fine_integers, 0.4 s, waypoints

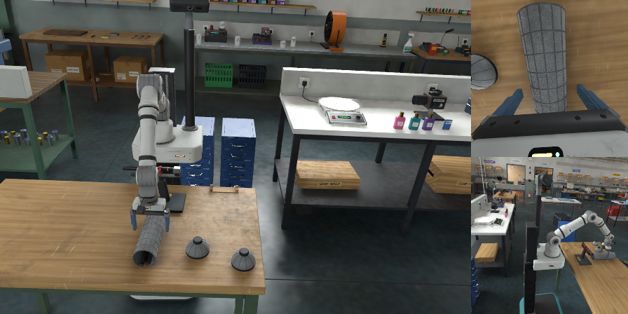R 693 48 70, 0 0 -100, -5 -100 0, 110. Base. Camera 1782 263 948, -88 7 -47, 5 100 5
69347,4791,6960,31374,-820,-41,11000,0,0,0

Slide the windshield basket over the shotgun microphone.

69252,4832,2250,31376,-821,-14,11000,2,0,6
